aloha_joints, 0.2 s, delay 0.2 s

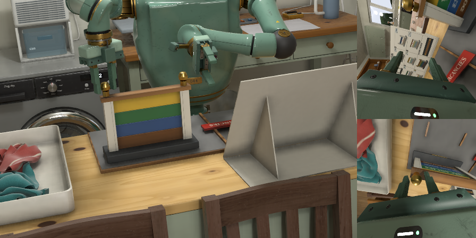R joints 113 24 -110 43 -106 111 125, 639 -287 1081, 0 0 -100, -58 81 0, 39. L joints 73 11 -86 117 59 -154 63, 505 21 1057, 94 16 -31, -31 -5 -95, 69. Torso joints 328. Camera 2184 -195 1550, -93 6 -35, 9 99 -7
[1.276, 0.188, -1.495, 2.050, 1.035, -2.695, 1.092, 0.63, 1.965, 0.417, -1.926, 0.748, -1.855, 1.933, 2.187, 0.36, 0.328]

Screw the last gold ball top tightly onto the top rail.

[1.276, 0.188, -1.495, 2.050, 1.035, -2.695, 1.092, 0.63, 1.977, 0.403, -1.970, 0.731, -1.807, 1.919, 1.215, 0.36, 0.328]
